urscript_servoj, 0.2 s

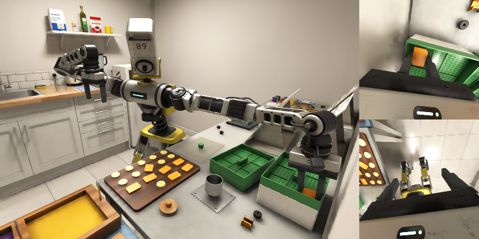R joints 122 38 -78 119 -52 103 -91, 281 -111 261, 0 0 -100, 0 -100 0, 110. L joints 58 88 -37 35 -111 95 -67, 229 785 98, 2 10 -99, -19 -98 -10, 33. Torso joints 354. Base. Camera 809 716 486, -78 -51 -35, -55 83 0
servoj([2.1221, 0.6549, -1.3570, 2.0732, -0.9045, 1.8040, -1.5927]) # right
rq_move(0) # right
servoj([1.0176, 1.5294, -0.6507, 0.6029, -1.9303, 1.6634, -1.1611]) # left
rq_move(178) # left
set_torso([0.354])
set_base([0.000, 0.000, 0.0000])

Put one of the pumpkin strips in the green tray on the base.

servoj([2.1222, 0.6540, -1.3572, 2.0726, -0.9045, 1.8040, -1.5925]) # right
servoj([1.0142, 1.5287, -0.6525, 0.6013, -1.9270, 1.6603, -1.1611]) # left
rq_move(187) # left
set_base([0.000, 0.000, 0.0002])
